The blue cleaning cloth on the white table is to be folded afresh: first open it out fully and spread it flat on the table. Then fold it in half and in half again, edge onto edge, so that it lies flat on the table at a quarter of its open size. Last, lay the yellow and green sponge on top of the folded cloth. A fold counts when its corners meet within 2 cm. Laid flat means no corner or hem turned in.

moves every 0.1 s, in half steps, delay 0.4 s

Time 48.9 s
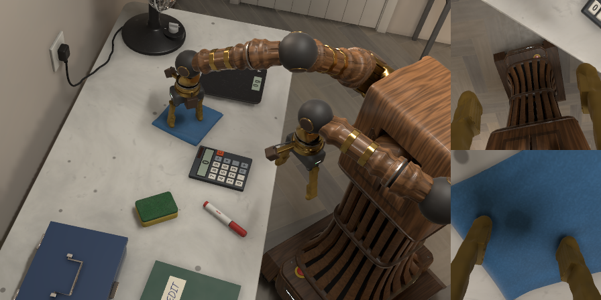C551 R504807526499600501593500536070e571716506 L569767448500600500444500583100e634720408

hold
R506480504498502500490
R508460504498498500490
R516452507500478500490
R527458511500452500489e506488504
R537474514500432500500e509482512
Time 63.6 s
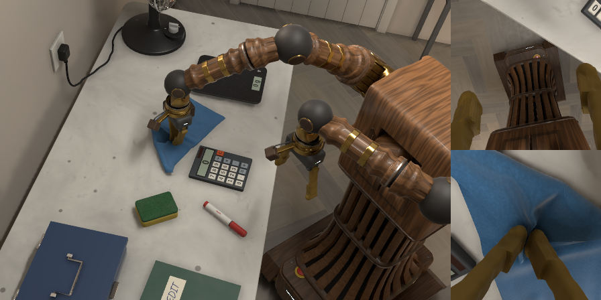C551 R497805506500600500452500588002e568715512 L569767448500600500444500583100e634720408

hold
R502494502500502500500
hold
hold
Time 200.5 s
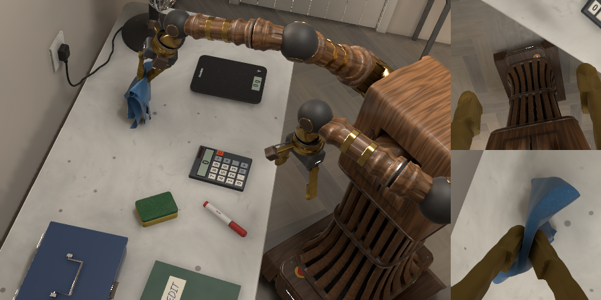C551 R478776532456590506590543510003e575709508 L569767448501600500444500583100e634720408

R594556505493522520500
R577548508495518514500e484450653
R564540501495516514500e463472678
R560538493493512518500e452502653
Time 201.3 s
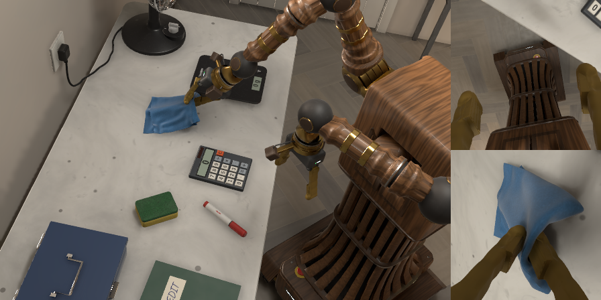C551 R507793529437577510576564490003e590689537 L569767448500600500444500583100e634720408

R542528492e449538491
hold
R508504502
hold
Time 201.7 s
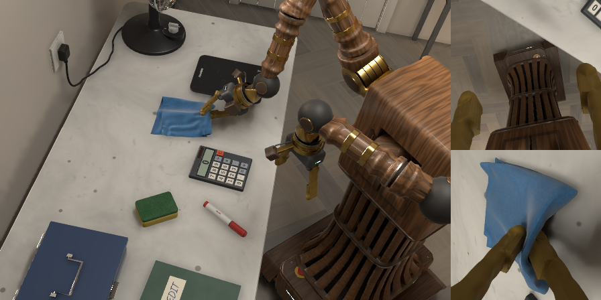C551 R519802527427568511566573482003e581696550 L569767448500600500444500583100e634720408

hold
hold
hold
hold
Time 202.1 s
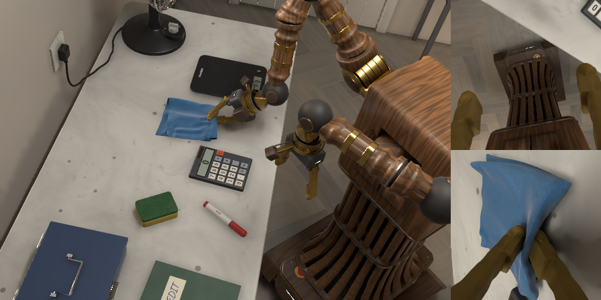C551 R522804526426566511564575482003e578698550 L569767448500600500444500583100e634720408

R500498504
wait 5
R502498504500500500515
hold
hold
hold
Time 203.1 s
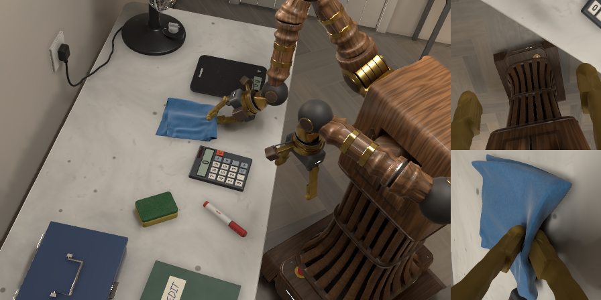C551 R521804527426566511564575482003e578698550 L569767448500600500444500583100e634720408

hold
R508494502
R520486501500500496500
R530474498499500490500
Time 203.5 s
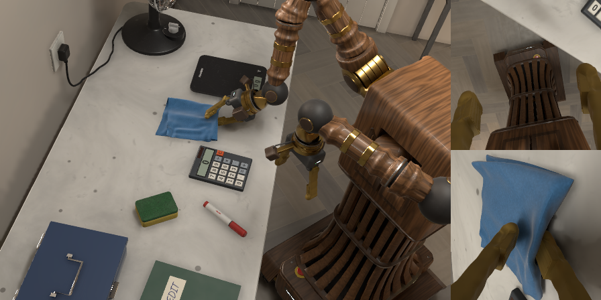C551 R521804527426566511564575482018e578698550 L569767448500600500444500583100e634720408

R538464498497500482500
R536458498497502474500
R530456498496502468500
R526458501498502462500
R512460499492500468500e590474299
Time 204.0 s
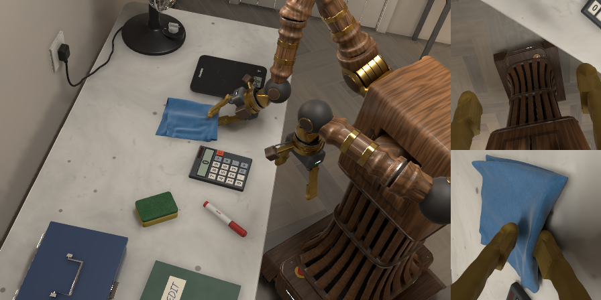C551 R525801526429570510567572482018e584694550 L569767448500600500444500583100e634720408

R497458490491498476500e586518225
R493458486491498478500e562554226
R497462486495498478500e534574274
R501468490497500476500e506568347
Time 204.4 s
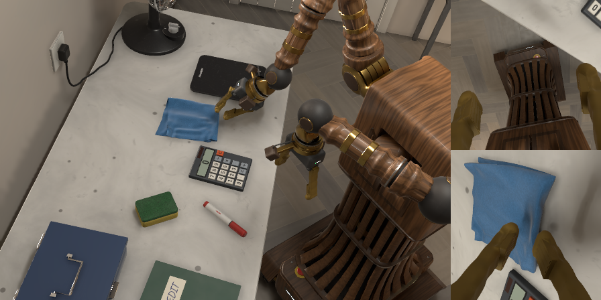C551 R529795527444582510580557480018e600684538 L569767448500600500444500583100e634720408

R502474496499500478500e487552411
R502482500e479536451
Re476526471
hold
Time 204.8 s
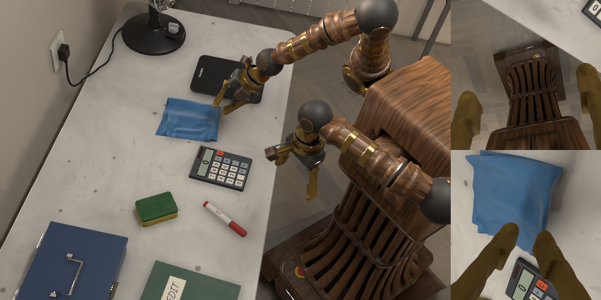C551 R528788524453588506586547479018e611690504 L569767447500600500444500583100e634720408

R502498504500500498500
hold
R502500502
R502500502500500500508
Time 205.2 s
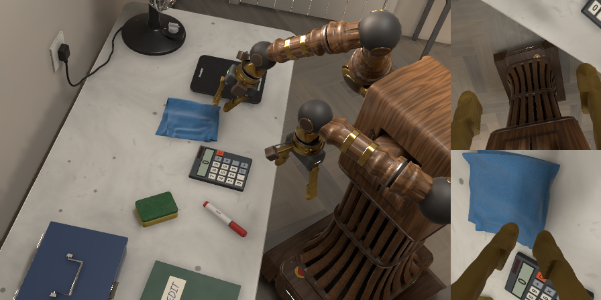C551 R528786524459591506589541479018e611693500 L569767448500600500444500583100e634720408

R488516503499494484500e438518503
R466536508498486462506e385536516
R449562515497484442500e333562525
R441582519495488434500e309594526
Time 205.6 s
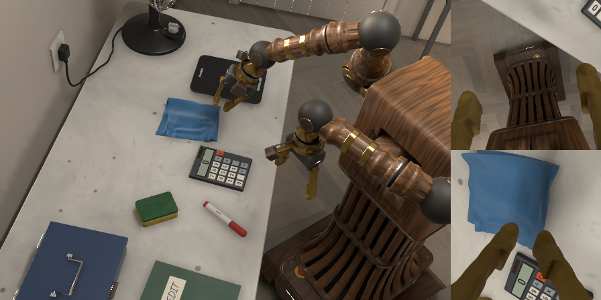C551 R527786524460592506589540479025e611693500 L569767448500600500444500583100e634720408

R453586520495494444500
R471580516496498466500
R489560511497500484500
R498540504
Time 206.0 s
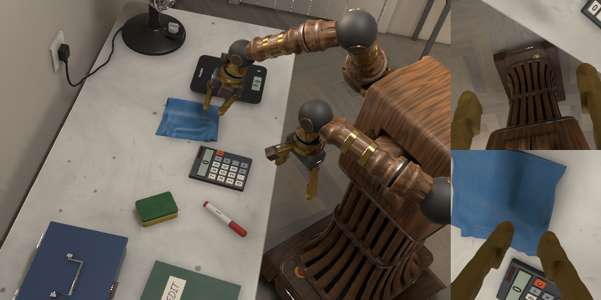C551 R520794525485599502598515485027e592698504 L569767448500600500444500583100e634720408

R500522502
hold
hold
hold
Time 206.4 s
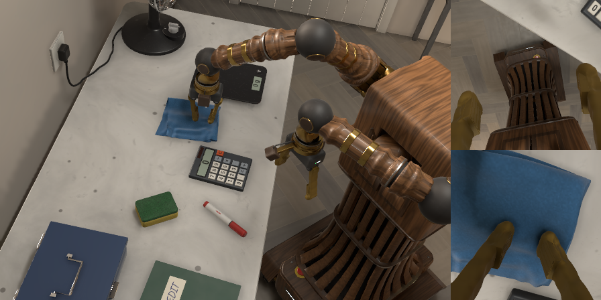C551 R517806527501600500599500486027e578707507 L569767448500600500444500583100e634720408

hold
R502502500500500500490
R502502500500500500490
R502502500500500500490
R504502502500500500492
R502502502500500502493
